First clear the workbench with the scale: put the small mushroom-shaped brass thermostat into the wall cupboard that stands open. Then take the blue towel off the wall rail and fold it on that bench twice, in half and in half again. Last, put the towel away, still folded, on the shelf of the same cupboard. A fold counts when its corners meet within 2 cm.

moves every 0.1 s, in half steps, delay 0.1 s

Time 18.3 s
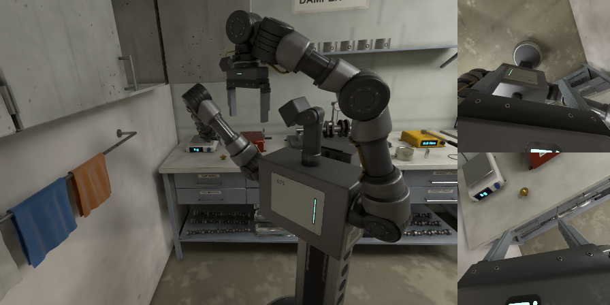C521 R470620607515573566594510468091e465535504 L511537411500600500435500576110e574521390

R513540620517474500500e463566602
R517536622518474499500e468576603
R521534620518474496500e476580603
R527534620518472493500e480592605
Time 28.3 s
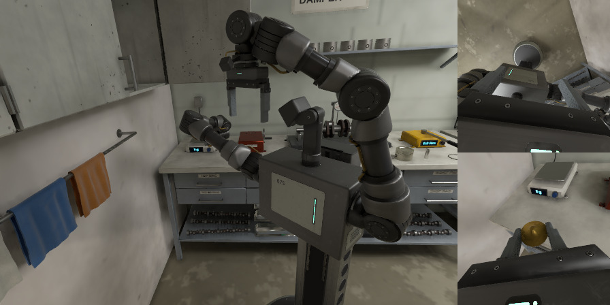C521 R459626628455550575586500551048e450566536 L511537411500600500435500576110e574521390

R459424405500478500500e530406419
R462422405499478501500e542402415
R465422405499478499500e545412409
R462420405500478500500e544420405
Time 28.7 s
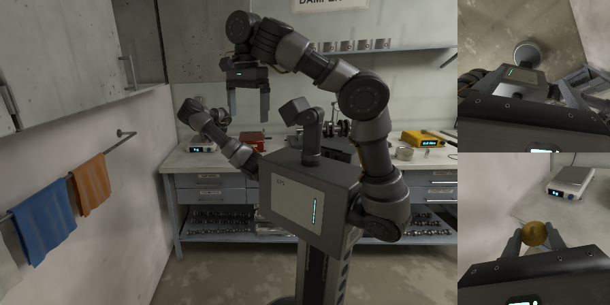C521 R451612610446549568578500562048e455550521 L511537411500600500435500576110e574521390

R465420405500478500500e539438404
R464420405500476500500e555436402
R466418404499476499500e559442401
R469418407500476500500e555454405
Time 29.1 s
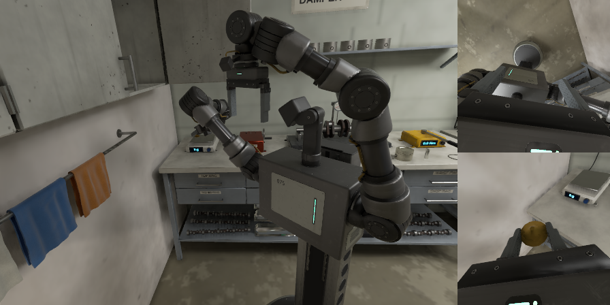C521 R444598592437549560569500573048e463536503 L511537411500600500435500576110e574521390

R472416407500476500500
R470418405500476500500e559470412
R469416407500474500500e572468416
R472418407499474501500e571474424
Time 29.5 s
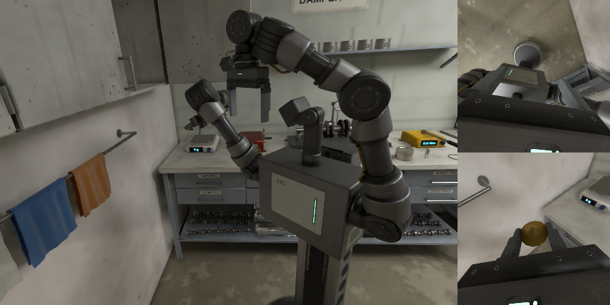C521 R439582574428549549556500583048e473529485 L511537411500600500435500576110e574521390

R474416407500474500500e559484432
R476416408500476500500e566484439
R472416410500474500500e575482448
R472414410500474500500e571486457
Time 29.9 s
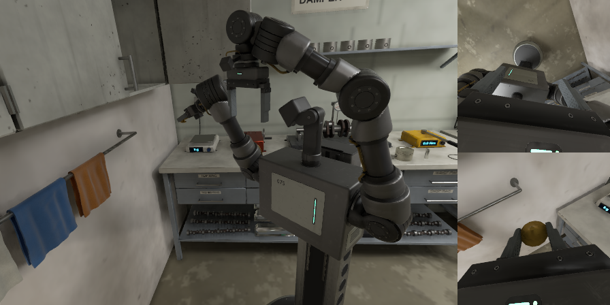C521 R434566556421550537542500591048e486525471 L511537411500600500435500576110e574521390

R470412411500476500500e555492467
R472410412500476500500
R469408415499476501500
R467408419499476501500e555484507
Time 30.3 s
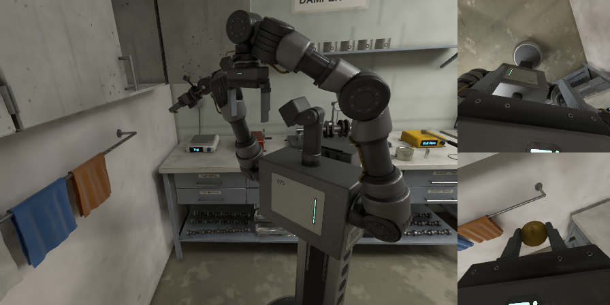C521 R428549539417550524527500596048e498523464 L511537411500600500435500576110e574521390

R466406424499476501500e554482520
R466402429501476501500e541482532
R463400432501478501500e526484545
R455400438500478500500e526480565
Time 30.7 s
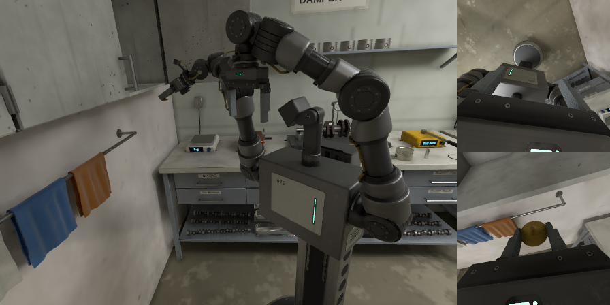C521 R422532524414550510512500599048e507520466 L511537411500600500435500576110e574521390

R448404442499480501500e513482581
R435416449499482501500
R418436458500486503500
R401466469500490503500
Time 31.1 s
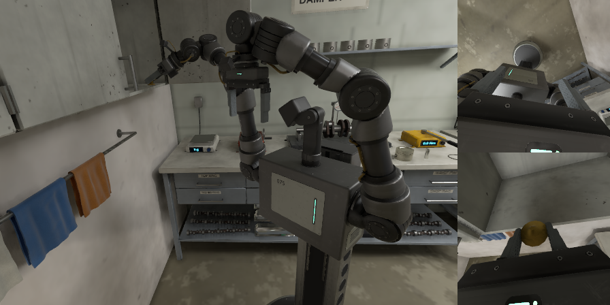C521 R412513513414550499499500600048e508517480 L511537411500600500435500576110e574521390

R390494478
R387512486499496501500
R394516490
R431510496
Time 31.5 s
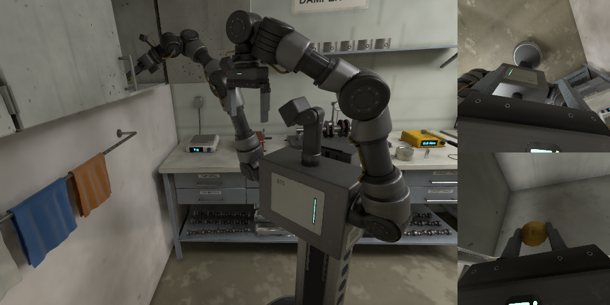C521 R393510508414550495494500600048e494520492 L511537411500600500435500576110e574521390

hold
hold
hold
hold
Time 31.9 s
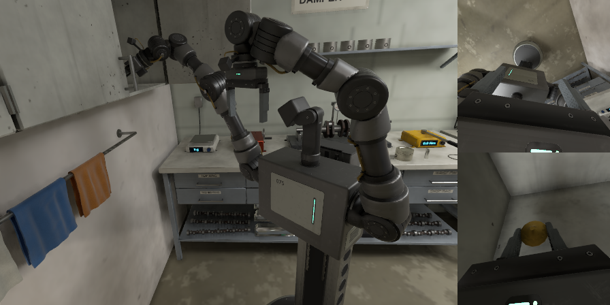C521 R384512507413550494494500600048e486522496 L511537411500600500435500576110e574521390

hold
R496504501
R496504501
hold
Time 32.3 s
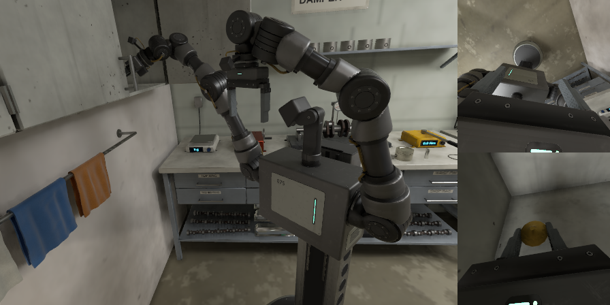C521 R384511507413550495494500600048e486522496 L511537411500600500435500576110e574521390

R501498499
hold
hold
hold
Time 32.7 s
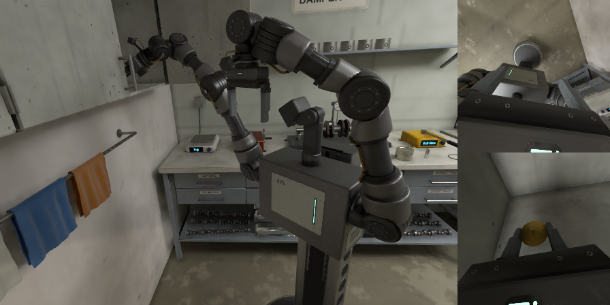C521 R384512507413549495494500600048e486522496 L511537411500600500435500576110e574521390

R477512500
R458524497
R446534494
R450532496
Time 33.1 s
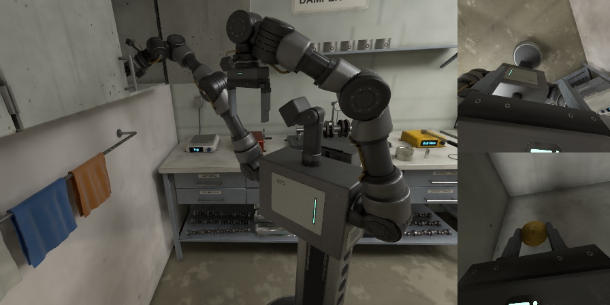C521 R380514507413550495494500600048e483524496 L511537411500600500435500576110e574521390

R465528496
R482522499500500500528
R496512499
hold
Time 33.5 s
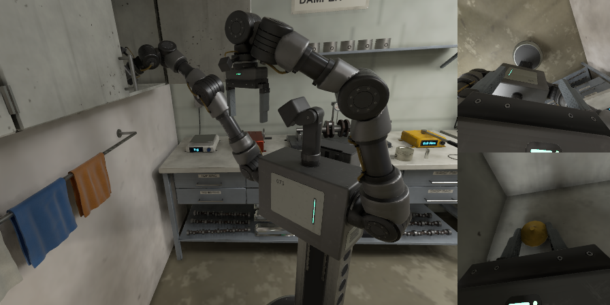C521 R373519506413550494494500600052e479526494 L511537411500600500435500576110e574521390

hold
hold
hold
hold
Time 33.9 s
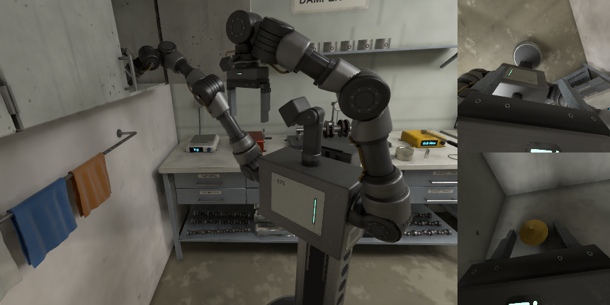C521 R373520506413550495494500600076e479526493 L511537411500600500435500576110e574521390

hold
hold
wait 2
R503498500
R504496499
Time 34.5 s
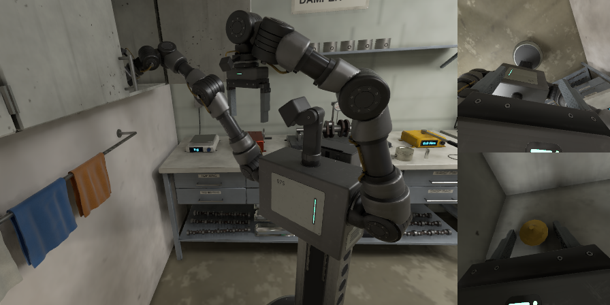C521 R373520506413550495494500600076e479526493 L511537411500600500435500576110e574521390

hold
hold
hold
R533490501
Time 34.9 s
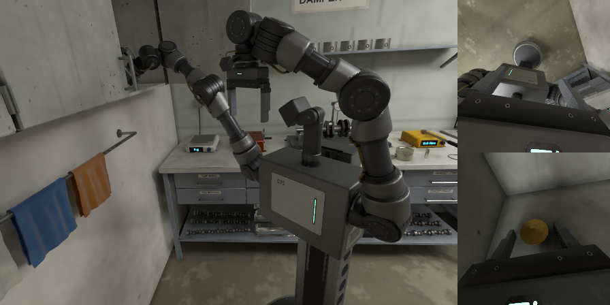C521 R373520506413550495494500600076e479526494 L511537411500600500435500576110e574521390

R566480504
R599474503500502503500
R615476501500502506500
R622484500501500510500
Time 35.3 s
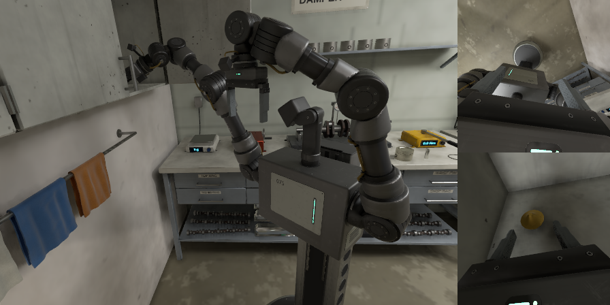C521 R385517507413549495494500600076e487522489 L511537411500600500435500576110e574521390

R622496503503500511500
R619510517508504508500
R613522531514508503496
R593536551523514494500
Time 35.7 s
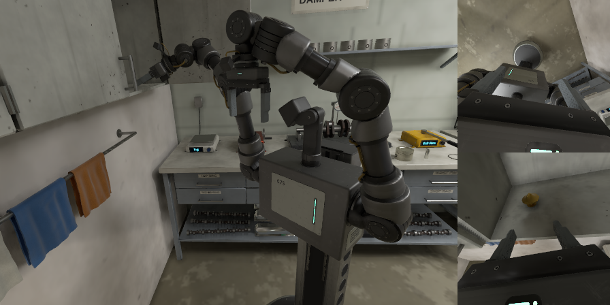C521 R408516509409542498496497600076e504519473 L511537411500600500435500576110e574521390

R571548562530518484493e515510456
R544554569535520479500
R527554569535520476500
R517550565535518476500
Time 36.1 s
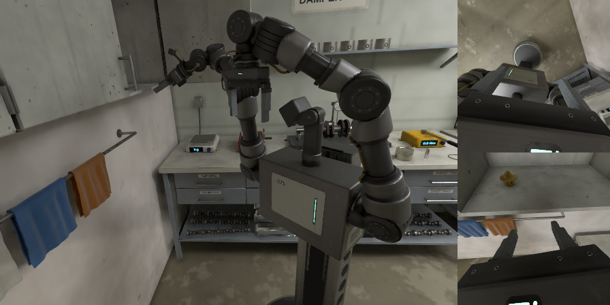C521 R422525520414548516505478597069e509521463 L511537411500600500435500576110e574521390

R517546559535518476495
R517542551535518476500
R517538542534516474500
R517536534534514474500
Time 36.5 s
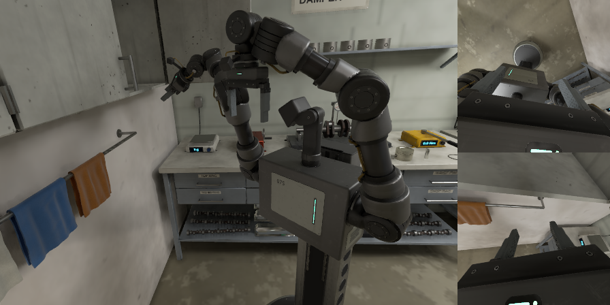C521 R425533531424554537511455589064e501525456 L511537411500600500435500576110e574521390

R516534530534514474495
R514530523534514474500
R514526514534512474497
R513522507535510473500
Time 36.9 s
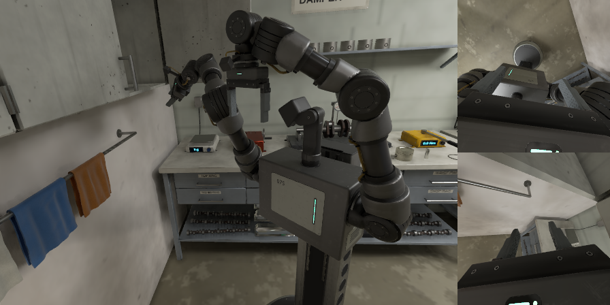C521 R428540537438555555509435575056e491532448 L511537411500600500435500576110e574521390

R511520500532508473500
R510518496534508472500
R508518494534508472495
R506518492534508472500
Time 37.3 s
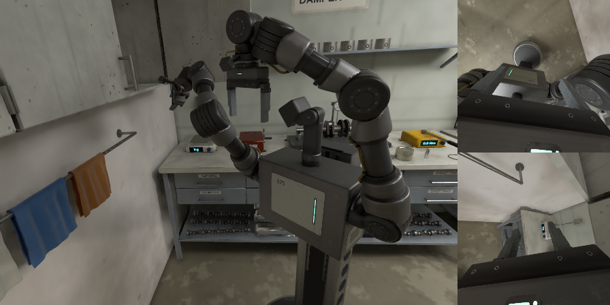C521 R430544537450551570499419558051e483542439 L511537411500600500435500576110e574521390

R504516487532508473500
R501514482532508473500
R499512479532506473495e469576458
R496512476534506472500e473578459
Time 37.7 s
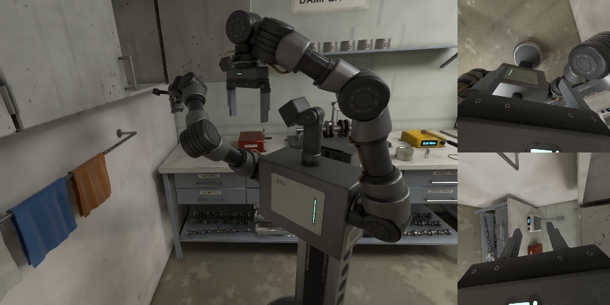C521 R430547534462542583486409540046e475556431 L511537411500600500435500576110e574521390

R494512475534504472500e473582462
R493512470534504472500e466592469
R490512467534504472495e459600479
R487514465532506473500e462606482
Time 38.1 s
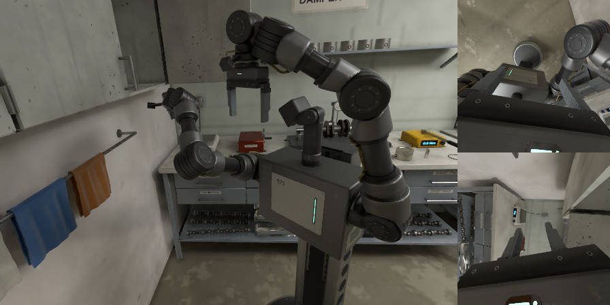C521 R429549529471528591469407519041e469571424 L511537411500600500435500576110e574521390

R483514463532504473500
R483512460534504472500
R482512459534502472496
R482514456535504473500
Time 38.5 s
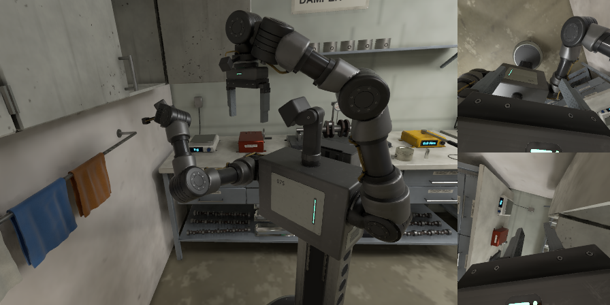C521 R426551522477512597453412500037e464590420 L511537411500600500435500576110e574521390

R477516455534502474500
R474518452534502474500e489604503
R472520449534502472496e489608511
R470520448535502473500e492602514
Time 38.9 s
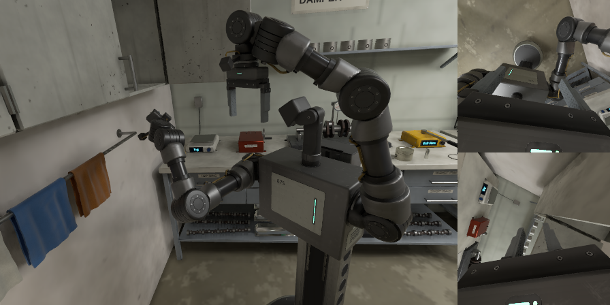C521 R422554513479494598438424482033e462609418 L511537411500600500435500576110e574521390

R469520446535502473500
R469522443535502476500
R469526441535502476497
R466528438535500476500
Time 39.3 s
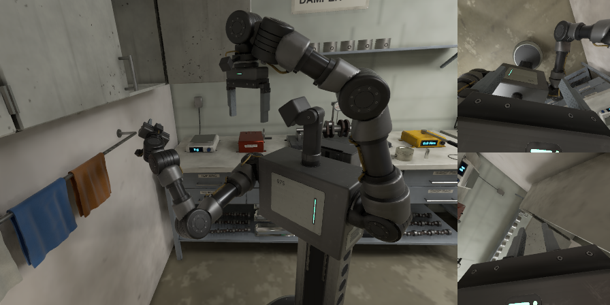C521 R416559502478475594426441467030e462628421 L511537411500600500435500576110e574521390

R465530436537500474500
R463532435537500474500
R463534432538500476500
R463538429537498477500
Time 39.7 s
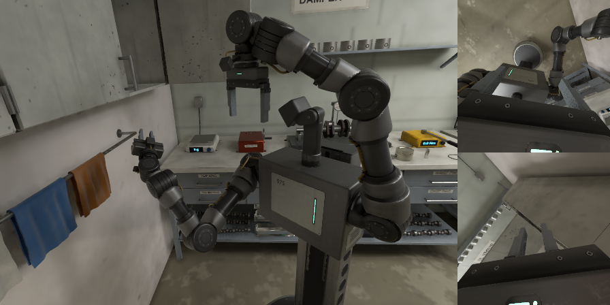C521 R409564490472457586418464456030e466645424 L511537411500600500435500576110e574521390

R460540427537498477500
R459544425537498477500
R460546424538498479500
R459550422540496480500
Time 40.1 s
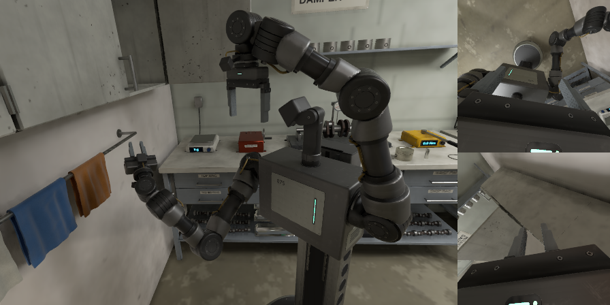C521 R402572476464443573415488449030e470658429 L511537411500600500435500576110e574521390

R460552421540496480500
R460556421540496480500
R462560417541496482500
R462562417540496483500
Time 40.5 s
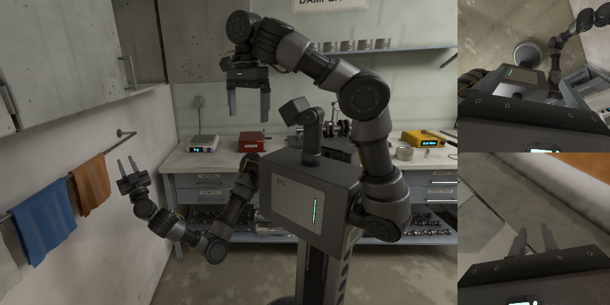C521 R394582461454431556416513447030e474670436 L511537411500600500435500576110e574521390

R462566414540496483500
R460568415541494484500
R460572415541494484500
R460574421541496484500
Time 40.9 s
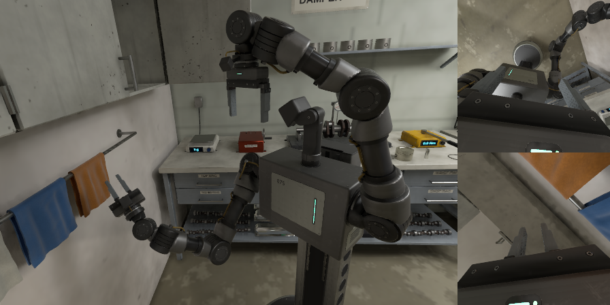C521 R387595444445424535420535451030e477678444 L511537411500600500435500576110e574521390

R460574424542496486500
R460576429544496487500
R457576435542496489500
R456576439542498489500
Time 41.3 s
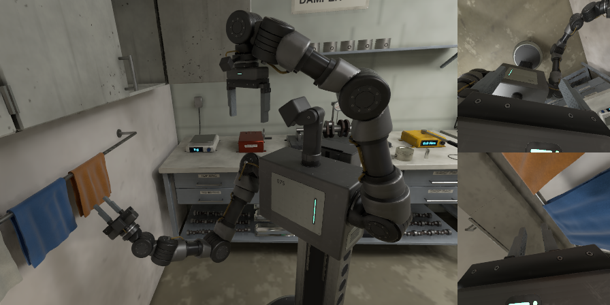C521 R379609430437423512425555462030e476683453 L511537411500600500435500576110e574521390

R455578443544498490500
R455578449544498490500
R453578456544500493500
R453578459544500493500
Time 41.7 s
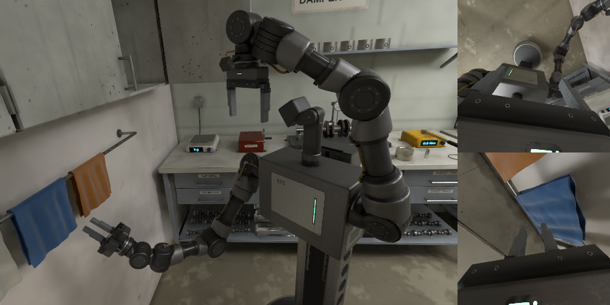C521 R371624419433427490429568479030e472685461 L511537411500600500435500576110e574521390

R453580459544500493500
R453580459544498493500
R456576462541500493500
R472550475527500496500
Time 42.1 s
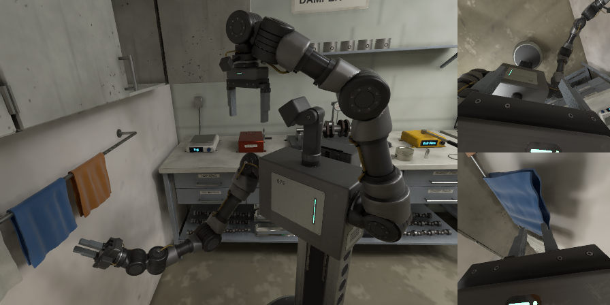C521 R362639412430435470432573499030e466683468 L511537411500600500435500576110e574521390

hold
hold
R500498500
R500498500501500499500
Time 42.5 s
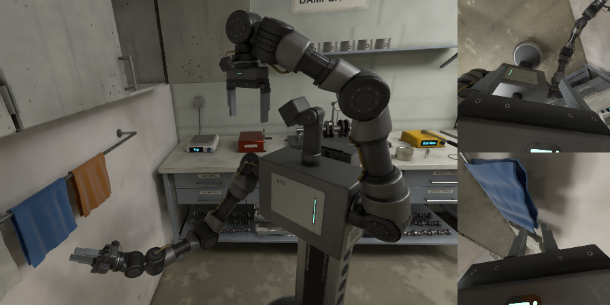C521 R359644409429439465433574505030e463681469 L511537411500600500435500576110e574521390

hold
hold
hold
R483484500
R466466500499498501500
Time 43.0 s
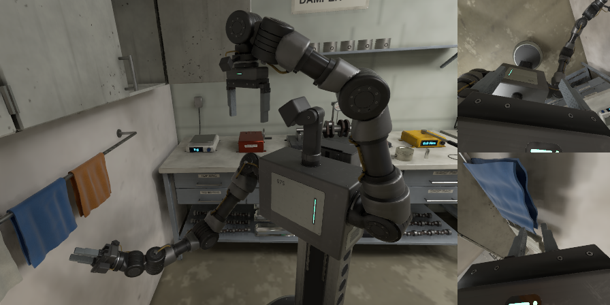C521 R359644409429439465434575506030e463681470 L511537411500600500435500576110e574521390

R456452501
R460456503
R473462501
R486464500
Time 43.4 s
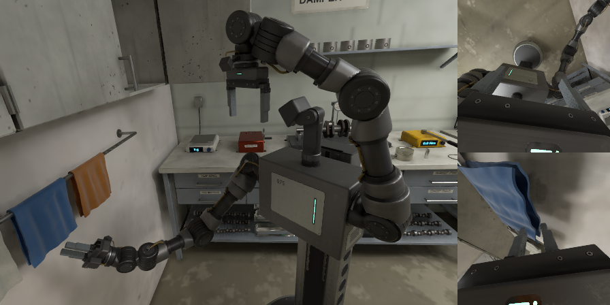C521 R352637409429438465433574505030e457675468 L511537411500600500435500576110e574521390

R496466499
R500468500
R500468500
R500470500
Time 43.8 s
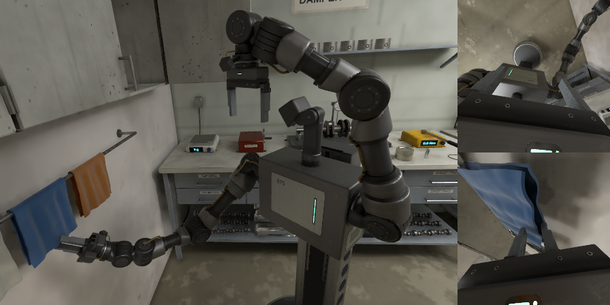C521 R350630409429438465433574505030e455673468 L511537411500600500435500576110e574521390

hold
R501492499
hold
R500498500500500500490
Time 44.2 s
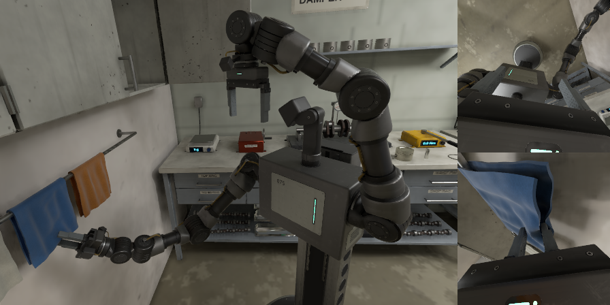C521 R350626409429439465433574505030e454672469 L511537411500600500435500576110e574521390

R501498501500500500490
R501498501500500500490
hold
R500500500500500500490
